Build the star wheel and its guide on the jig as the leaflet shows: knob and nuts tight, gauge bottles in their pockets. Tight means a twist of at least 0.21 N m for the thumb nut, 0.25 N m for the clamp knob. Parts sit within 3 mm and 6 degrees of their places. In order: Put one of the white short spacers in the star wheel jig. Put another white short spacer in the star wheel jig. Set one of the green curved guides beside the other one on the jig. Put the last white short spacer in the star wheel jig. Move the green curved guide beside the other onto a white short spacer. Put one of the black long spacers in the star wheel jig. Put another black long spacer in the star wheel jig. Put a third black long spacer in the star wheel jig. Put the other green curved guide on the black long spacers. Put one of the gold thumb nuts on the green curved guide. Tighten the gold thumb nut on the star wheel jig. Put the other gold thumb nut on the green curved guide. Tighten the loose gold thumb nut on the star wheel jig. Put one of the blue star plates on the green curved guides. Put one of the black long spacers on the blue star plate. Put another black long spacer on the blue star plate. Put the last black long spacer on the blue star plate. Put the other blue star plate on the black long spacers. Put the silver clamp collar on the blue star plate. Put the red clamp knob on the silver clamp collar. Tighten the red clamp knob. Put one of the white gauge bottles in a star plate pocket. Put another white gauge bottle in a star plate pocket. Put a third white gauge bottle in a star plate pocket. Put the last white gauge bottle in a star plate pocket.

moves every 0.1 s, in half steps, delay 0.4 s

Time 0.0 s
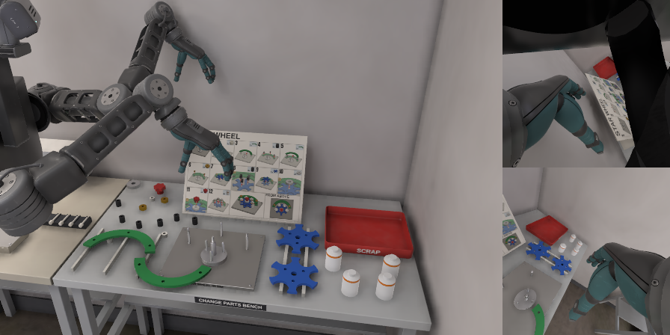C529 R472632482499600500599501485096t515488623i521606624m504606625r487607622e391614420 L452612604499600500401499515096t515512623i521394624m504394625r487393622e408611541

hold
R500498500 L500498500
R500490500e500490500 L500490500e500490500
R500480500e500480500 L500480500e500480500
R500470500e500470500 L500470500e500470500
R500464500e500464500 L500464500e500464500
R500454500e500456500 L500454500e500456500
R500446500e501450502 L500446500e499450502
R500450500e499454502 L500450500e500452500
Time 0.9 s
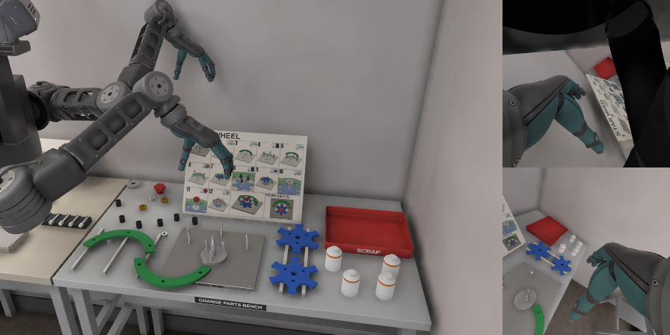C529 R472630482499600500599501485096t515488623i521606624m504606625r487607622e391611420 L452610604499600500401499515096t515512623i521394624m504394625r487393622e408609541

R500456500e500458500 L500456500e500458500
R500458500e500458500 L500458500e500458500
R500458500e500458500 L500458500e500458500
R500460500e500460500 L500460500e500460500
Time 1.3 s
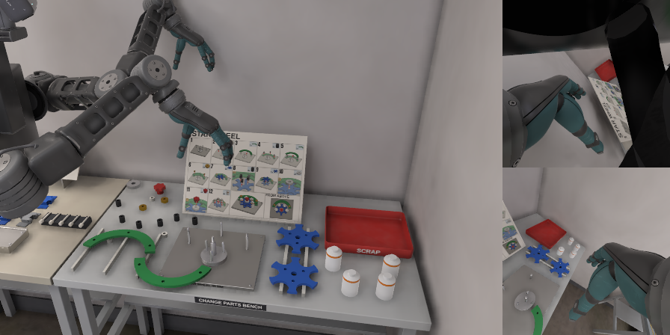C529 R472620482499600500599501485096t515488623i521606624m504606625r487607622e391602420 L452600604499600500401499515096t515512623i521394624m504394625r487393622e408600541

R500462500e500460500 L500462500e500462500
R500462500e500462500 L500464500e500462500
R500462500e500462500 L500462500e500462500
R500462500e500462500 L500462500e500462500
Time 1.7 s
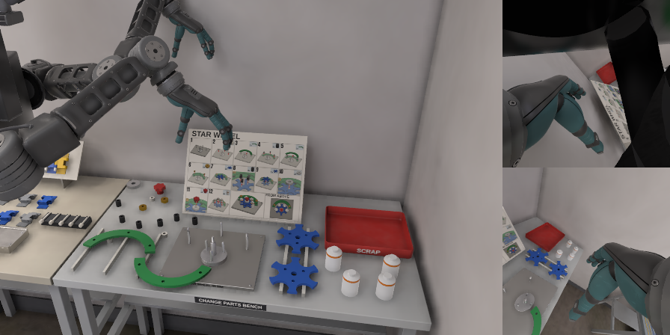C529 R472611482499600500599501485096t515488623i521606624m504606625r487607622e391593421 L452590604499600500401499515096t515512623i521394624m504394625r487393622e408591541

R500462500e500462500 L500462500e500462500
R500462500e500462500 L500462500e500462500
R500462500e500462500 L500462500e500462500
R500464500e500462500 L500462500e500462500
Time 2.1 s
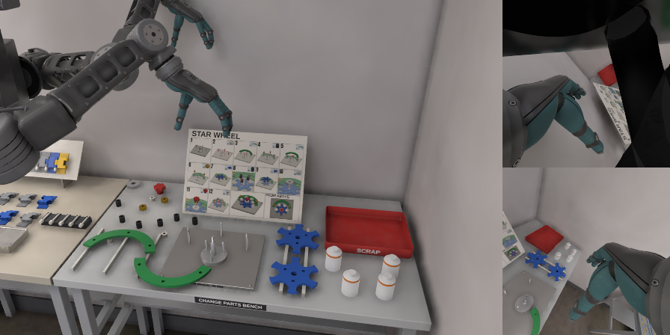C529 R472603482499600500599501485096t515488623i521606624m504606625r487607622e391585421 L452582604499600500401499515096t515512623i521394624m504394625r487393622e408583541

R500464500e500462500 L500464500e500462500
R500464500e500464500 L500464500e500464500
R500464500e500464500 L500466500e500466500
R500464500e500464500 L500464500e500464500
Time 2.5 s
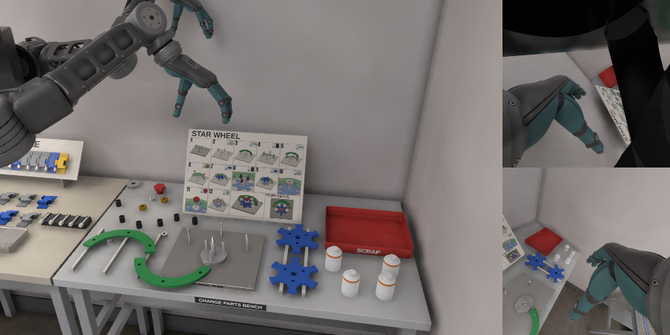C529 R472594482499600500599501485096t515488623i521606624m504606625r487607622e391577421 L452574604499600500401499515096t515512623i521394624m504394625r487393622e408574541

R500462500e500462500 L500462500e500462500
R500462500e500464500 L500462500e500462500
R500464500e500464500 L500462500e500464500
R500466500e500466500 L500466500e500466500
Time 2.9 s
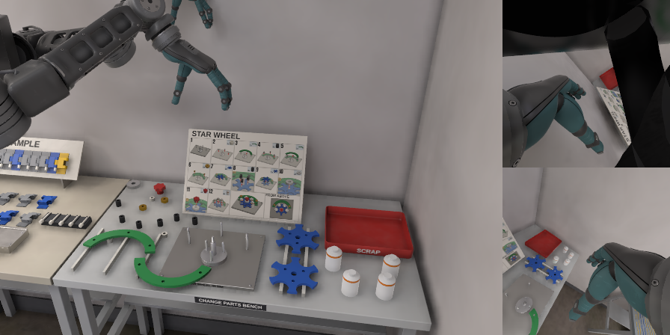C529 R472586482499600500599501485096t515488623i521606624m504606625r487607622e391567421 L452566604499600500401499515096t515512623i521394624m504394625r487393622e408565541

R500466500e500466500 L500466500e500466500
R500466500e500466500 L500468500e501466498
R500470500e501464498 L500468500e501466498
R500476500e499470498 L500476500e499472496
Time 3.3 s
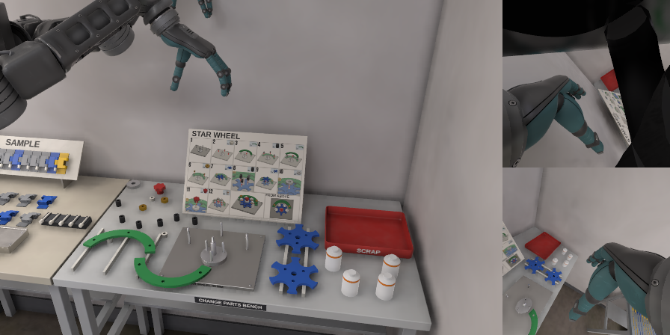C529 R472579482499600500599501485096t515488623i521606624m504606625r487607622e391561421 L452559604499600500401499515096t515512623i521394624m504394625r487393622e408559541

R500486500e499482498 L500486500e499482498
hold
L500496500
hold
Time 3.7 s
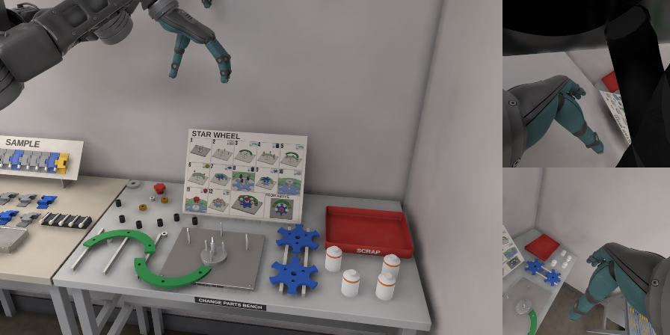C529 R472572482499600500599501485096t515488623i521606624m504606625r487607622e392554420 L452551604499600500401499515096t515512623i521394624m504394625r487393622e408552541

hold
hold
R499516483511514505500 L502506494511502514500
R497532468519528512500 L505510491521504527500
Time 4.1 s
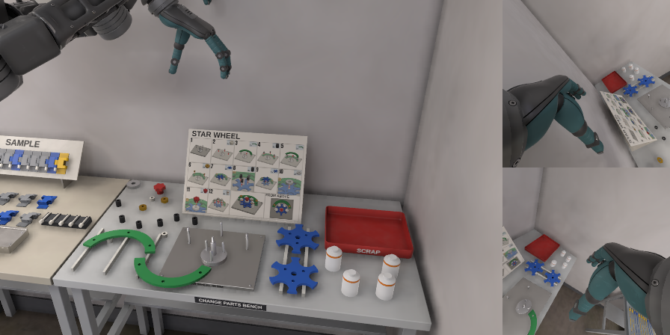C529 R472570482499600500599501485096t515488623i521606624m504606625r487607622e391552420 L452550604499600500401499515096t515512623i521394624m504394625r487393622e408549541

R496540459525534516500 L508514486528504533500
R496540463525534514500 L508512488530504532500
R495542461525534516500 L506512487530504532500
R492544464525536516500 L503512489530502534500
R493546462525538516500 L503512489531500534500
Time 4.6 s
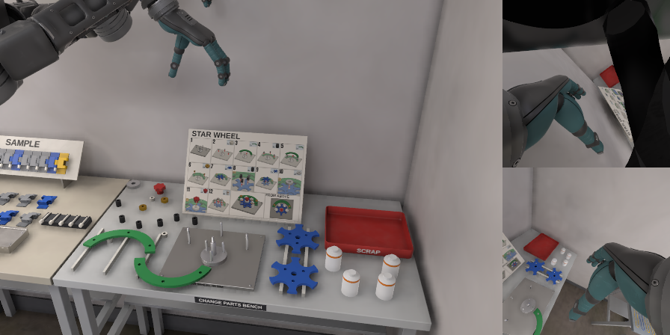C529 R472573479495600507597506476096t515488623i521606624m504606625r487607622e391554418 L452551603490599507402489516096t515512623i521394624m504394625r487393622e408551540

R492548464524538518500 L502512488534500533500
R490552464526540518500 L500510485536500534500
R488558463525542520500 L501510484537500536500e498540499
R486560462525542520500 L499510481539500537500e498546501
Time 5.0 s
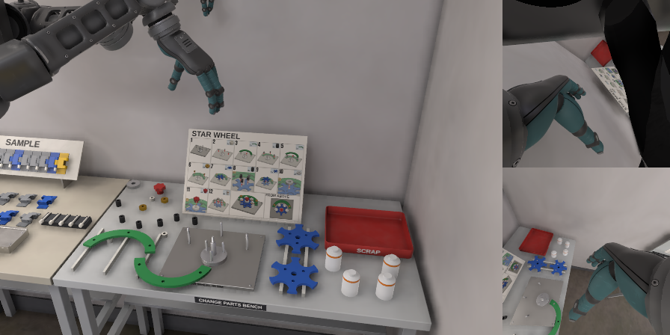C529 R470582472489596527586523455096t515488623i521606624m504606625r487607622e388560413 L453553602467590529408462513096t515512623i521394624m504394625r487393622e408557540

R484562464527544523500 L496510480542498535500e496550501
R479568465528546525500 L494510477544496536500
R479570465528548525500 L495508475545496537500
R477574466528550525500 L498506479550496536500e491560510
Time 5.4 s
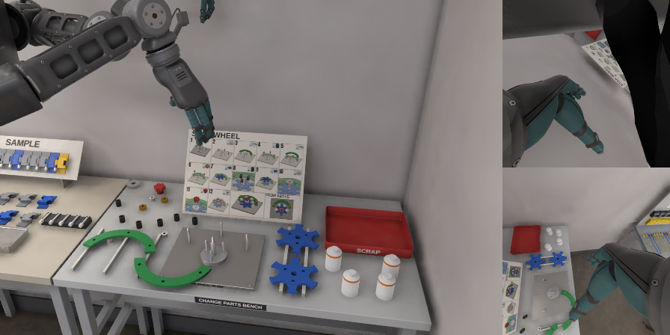C529 R468593465488587548565543438096t515488623i521606624m504606625r487607622e384567408 L452555600447568550421439499096t515512623i521394624m504394625r487393622e408564539

R472576469529552528500 L499506483552498534500e494570525
R468578474529552529500 L499504489557498534500e498576541
R468580476530554532500 L500500492559498532500e498578556
R463580476532556533500 L504498493562498531500e496578570
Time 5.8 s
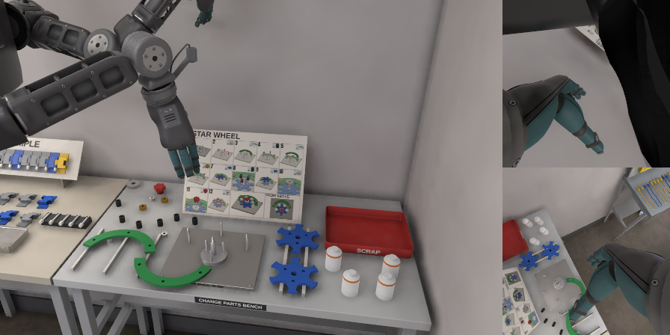C529 R464606458494574567533565432096t515488623i521606624m504606625r487607622e379576403 L450555596432533566440424476096t515512623i521394624m504394625r487393622e406575539

R460580480531558534500 L505494491564498532500e492574583
R459578484533558535500 L507494485565500534500e488570595
R460576488533558535500 L508492481567502535500e483564593
R459572490535560538500 L509492476569504535500e473560577
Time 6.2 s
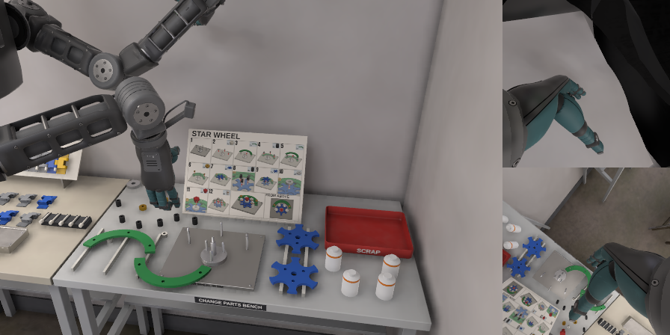C529 R458622453510558581492582443096t515488623i521606624m504606625r487607622e370585398 L450554593429487569458429444096t515512623i521394624m504394625r487393622e405591547

R458568494535560538500 L512490466568506537500e467554576
R460564494537560538500 L515494457570506540500e464548579
R461560497537562538500 L515494448570506540500e459544580
R464554495536562540500 L515500438569508542500e454544570
